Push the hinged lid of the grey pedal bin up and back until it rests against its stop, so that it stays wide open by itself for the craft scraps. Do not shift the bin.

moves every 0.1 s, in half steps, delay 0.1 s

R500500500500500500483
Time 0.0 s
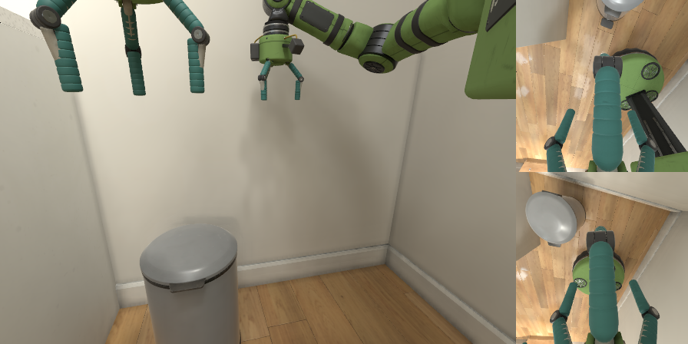C517 R509500410500600500555500584102e573472404 L468499312500600500555500584102e446472252

R492512487503500503500e506500500
R478530463508500509473e512498502
R462554437514500515500e513506500
R449572418516500520484e505520497
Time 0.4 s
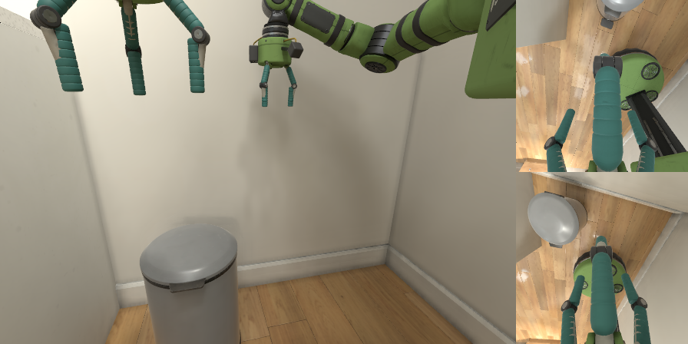C517 R507503407497600503555499584072e574472404 L468499312500600500555500584102e446472252

R442582409519500525500
R439586404519500525483
R439586404521500526500
R439588404519498525483
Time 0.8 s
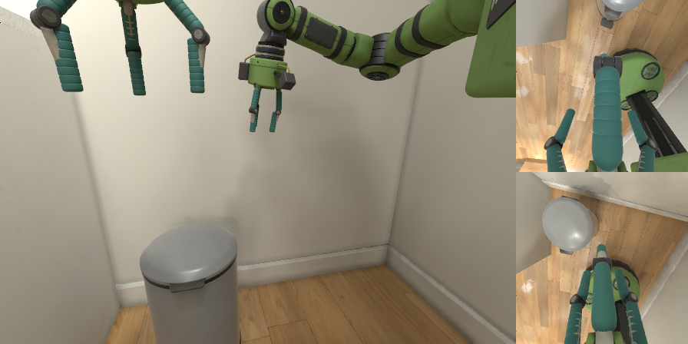C517 R498517392484598514555497583045e573476403 L468499312500600500555500584102e446472252

R440590406521498526500
R440590406518498527483
R440590406520500528500
R442590407521500526486
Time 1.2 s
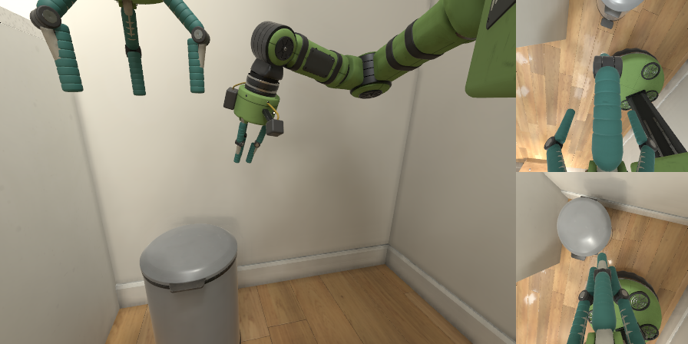C517 R488532376470592526556495583017e565487399 L468499312500600500555500584102e446472252

R444592410521500526500e438574446
R446594410521500526493
R449596413521500526500
R450598416521500526500
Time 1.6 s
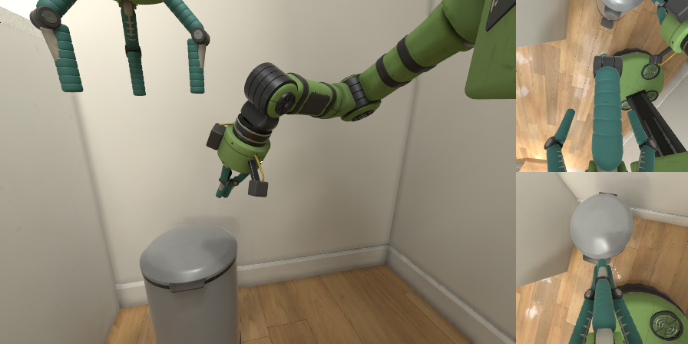C517 R478547361457583536557493582002e554500390 L468499312500600500555500584102e446472252

R451602420521500526500
R448606422521498526500e458568406
R453612425522498524500e462562399
R458614431522498524500e468556394
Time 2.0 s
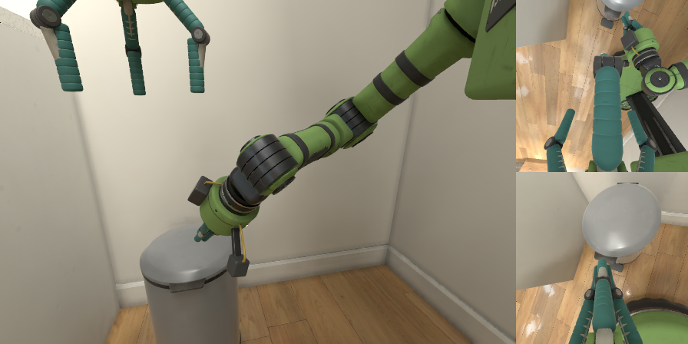C517 R469565347446571546558492581002e546512375 L468499312500600500555500584102e446472252

R468604445520500521500e478550400
R477590463517500518500e486540415
R485562480511500512500e492526441
R494536494506500506500e497512470
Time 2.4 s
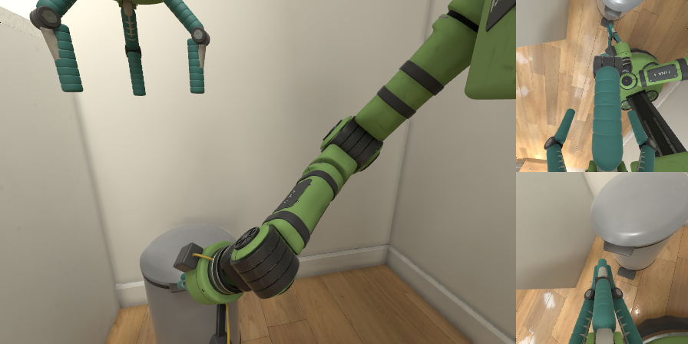C517 R464581338438558553559490580002e541521358 L468499312500600500555500584102e446472252

hold
hold
hold
hold
hold
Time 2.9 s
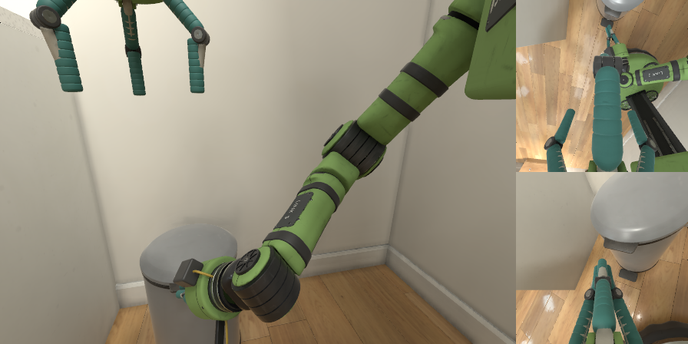C517 R463584337437556554559490580002e541523354 L468499312500600500555500584102e446472252

hold
R499500502
hold
R499500502
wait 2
R499522508
R498546518
R497572528
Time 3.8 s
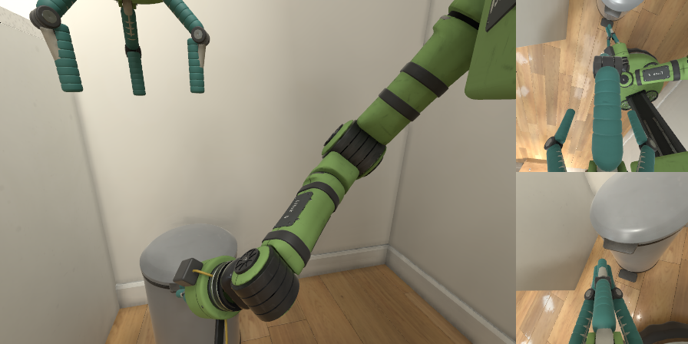C517 R463585338437556554559490580002e541523354 L468499312500600500555500584102e446472252

R492584535
R490582543
R491574546
R492546542
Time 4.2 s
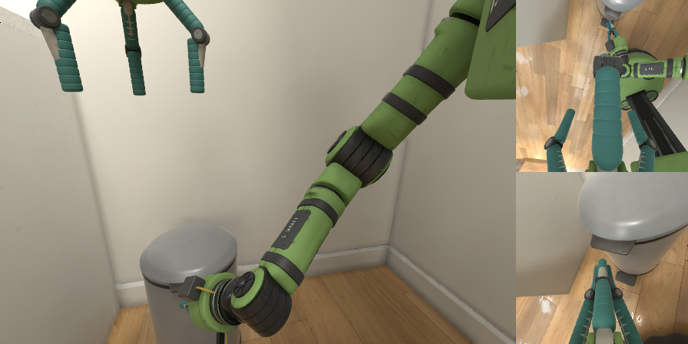C517 R462598343437556554559489580002e541525349 L468499312500600500555500584102e446472252

R495518534
R497482522e497488533
R497454514
R497430508
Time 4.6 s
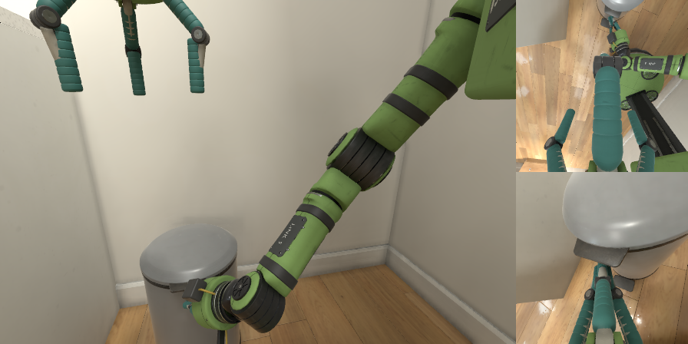C517 R461603350437556554559490580002e541525348 L468499312500600500555500584102e446472252

R499410510
R496392520
R492380529e505458580
R489374540e501450578
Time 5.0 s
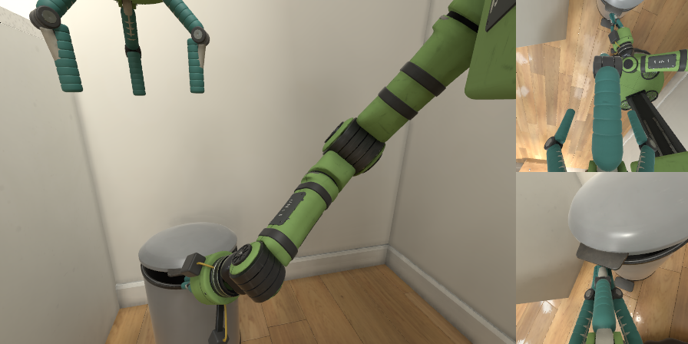C517 R461590351437557553559490580002e542521359 L468499312500600500555500584102e446472252

R485374550e500444576
R487378559e505444573
R486382567e508442570
R485388577e511440567
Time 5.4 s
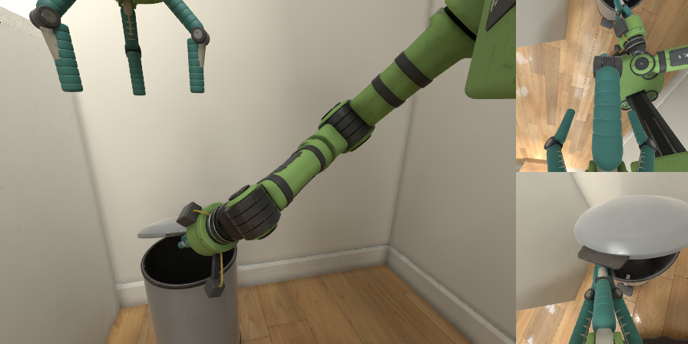C517 R459569358437556553559490580002e543513372 L468499312500600500555500584102e446472252

R482394585e515438564
R480404592e518438559
R475412599e520440555
R475422608e522442549
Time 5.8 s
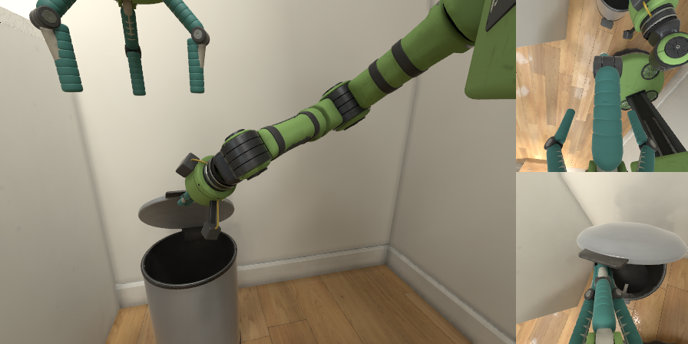C517 R456551371437556554559490580002e545503383 L468499312500600500555500584102e446472252

R475430612e523444546
R475440618e523448537
R475450620e522454530
R475462618e517462525
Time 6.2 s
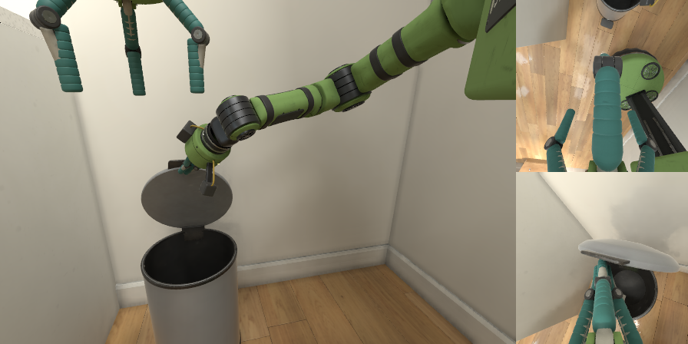C517 R452539390437556554559490580002e549493391 L468499312500600500555500584102e446472252

R479474609e511470518
R482484593
R486492575
R489496553
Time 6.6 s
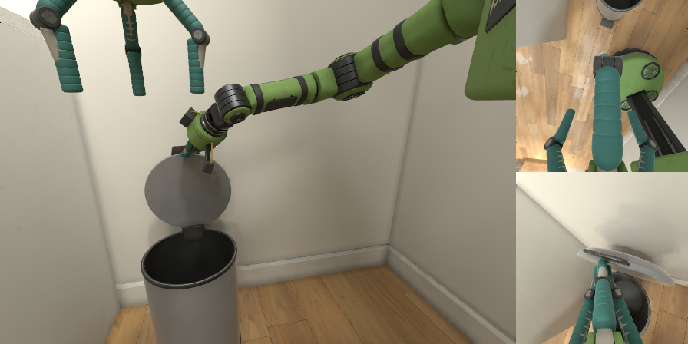C517 R448534408437556554559490580002e551487395 L468499312500600500555500584102e446472252

R492500535
R496500520
hold
hold
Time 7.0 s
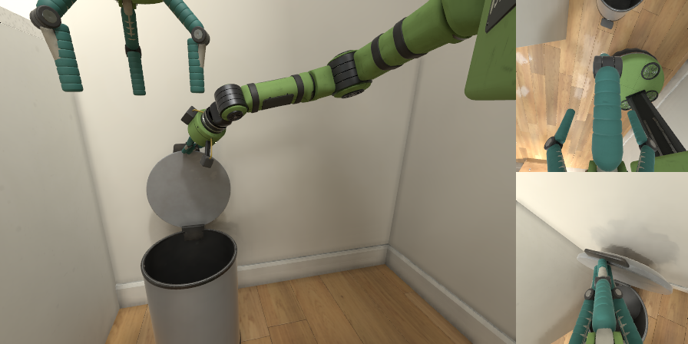C517 R447533416437556554559490580002e551487395 L468499312500600500555500584102e446472252

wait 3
R501500498
R501500496
hold
hold
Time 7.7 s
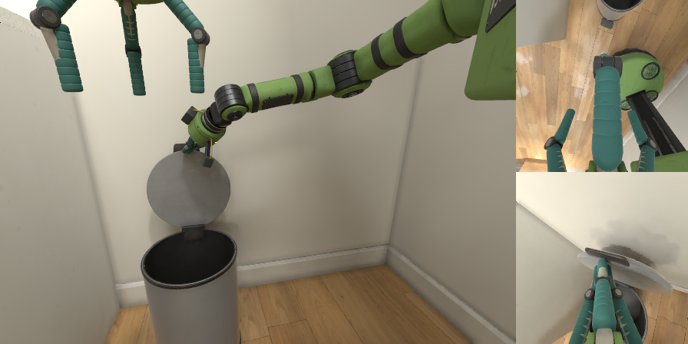C517 R447533416437556554559490580002e551487395 L468499312500600500555500584102e446472252

hold
R506498487
R514494471
R526488447
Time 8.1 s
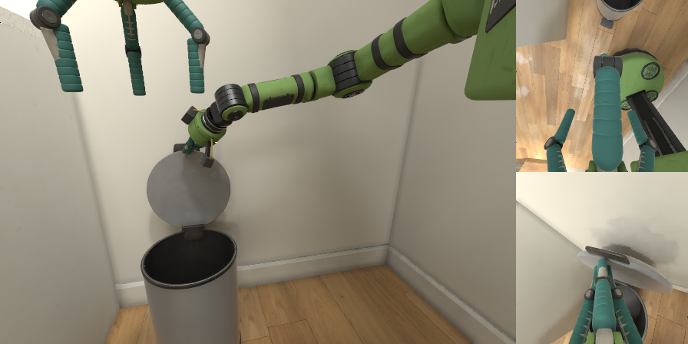C517 R447533415437556554559490580002e551487395 L468499312500600500555500584102e446472252

R536480430500500500531
R544468413e520494509
R550458407500500500540e516490509
R547452408500500500540e508488507
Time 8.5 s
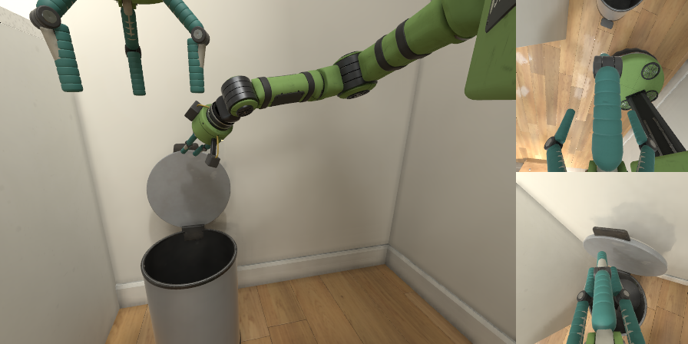C517 R453529403437556554559490580039e554487396 L468499312500600500555500584102e446472252

R542452417500500500540e501490504
R532458435500500500540
R522464453500500500520
R511478472
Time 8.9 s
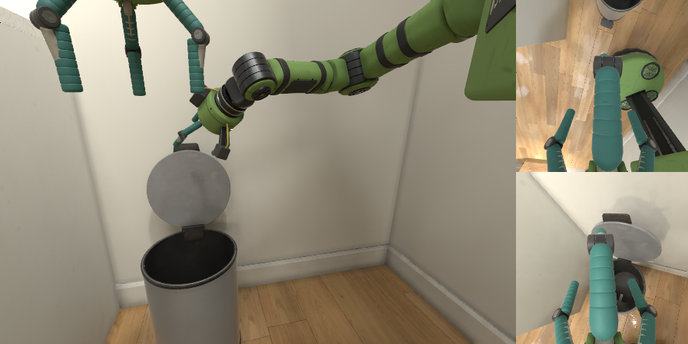C517 R460522390436556553559490580099e555485397 L468499312500600500555500584102e446472252

hold
R501498496
hold
hold
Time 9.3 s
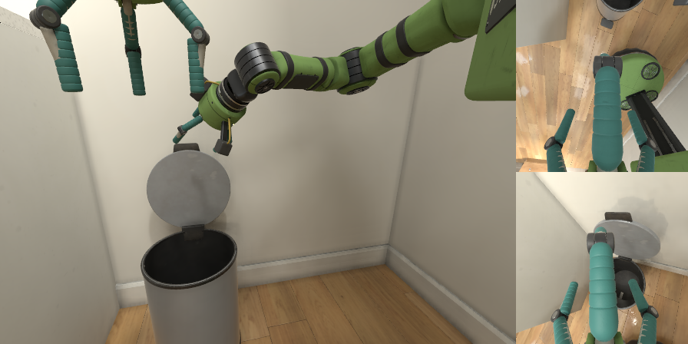C517 R461520387436556553559490580100e555485397 L468499312500600500555500584102e446472252

hold
hold
hold
hold
